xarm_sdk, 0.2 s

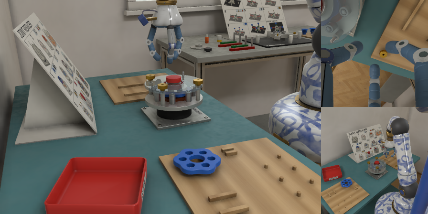R 413 -270 139, 1 -1 -100, -11 -99 1, 40, tips 0 -28 147, 24 14 146, -24 14 146. Base. Camera 758 666 361, -30 -88 -36, -94 33 -3
arm.set_servo_cartesian([413.4, -270.4, 138.8, 179.7, -0.4, -6.3])
arm.set_gripper_position(241)
arm.move_thumb(0.0, -28.3, 147.0)
arm.move_index(24.1, 13.7, 146.5)
arm.move_middle(-24.4, 14.3, 146.2)
base.move(0.0, 0.0, 0.0)

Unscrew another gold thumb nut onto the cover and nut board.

arm.set_servo_cartesian([450.0, -234.6, 147.9, 179.9, -0.1, -34.4])
arm.move_thumb(0.0, -28.6, 147.0)
arm.move_index(24.3, 13.7, 146.7)
arm.move_middle(-24.5, 14.4, 146.2)
